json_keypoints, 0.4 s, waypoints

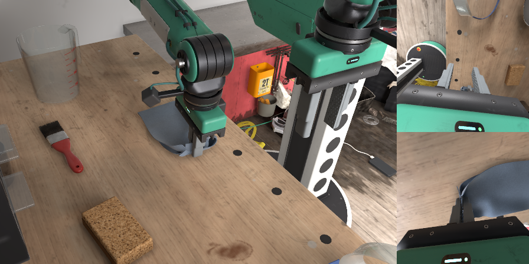R 508 210 14, -1 -9 -100, -8 -99 9, 3. L 454 431 205, -1 -1 -100, 100 -9 -1, 40. Camera 830 706 523, -43 -65 -62, -85 52 4
{"right": {"points": [508.4, 221.4, 133.3, 508.7, 222.0, 12.7, 506.9, 198.7, 14.9]}, "left": {"points": [455.3, 431.6, 324.6, 484.0, 428.3, 204.4, 424.6, 433.6, 204.9]}}

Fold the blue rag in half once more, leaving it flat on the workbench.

{"right": {"points": [508.3, 215.0, 143.3, 508.4, 217.6, 22.7, 506.7, 194.6, 24.5]}, "left": {"points": [455.6, 431.7, 324.5, 484.2, 428.5, 204.3, 424.8, 433.8, 204.8]}}
